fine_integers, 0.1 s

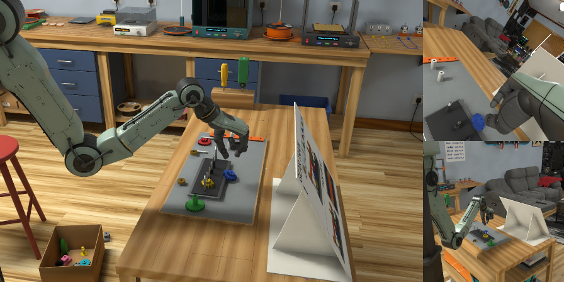R 640 -158 104, 5 2 -100, 94 -34 4, 6, tips 20 38 148, 21 75 150, 8 52 86, -13 49 76. Base. Camera -9 -1076 740, 47 75 -47, 85 -52 1
64049,-15764,10421,25559,18033,879,605,1976,3834,14810,2116,7503,14990,839,5194,8552,-1327,4867,7646,0,0,0

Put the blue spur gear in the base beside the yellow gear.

64238,-15757,10305,25577,18052,801,150,1975,4160,14857,2123,7101,15023,830,5213,8925,-1336,4849,8018,-34,0,0
